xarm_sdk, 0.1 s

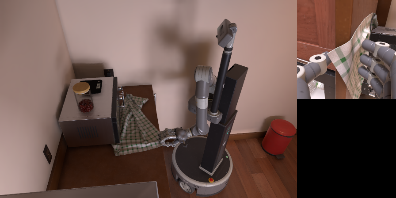R 116 520 917, 66 66 -37, 26 27 93, 53, tips 0 -39 176, 30 37 178, 0 37 178, -30 37 178. Camera -479 1373 2166, 50 -58 -64, -77 -64 -1
arm.set_servo_cartesian([115.8, 519.9, 916.8, 111.8, 0.2, 135.1])
arm.set_gripper_position(295)
arm.move_thumb(0.0, -39.2, 175.9)
arm.move_index(30.3, 37.1, 178.3)
arm.move_middle(0.0, 36.9, 178.0)
arm.move_ring(-30.3, 36.9, 178.4)

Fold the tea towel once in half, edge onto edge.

arm.set_servo_cartesian([116.1, 520.3, 919.9, 110.6, 0.5, 135.0])
arm.set_gripper_position(293)
arm.move_thumb(0.0, -36.7, 175.9)
arm.move_index(30.3, 34.7, 178.3)
arm.move_middle(0.0, 34.4, 178.0)
arm.move_ring(-30.3, 33.9, 178.3)
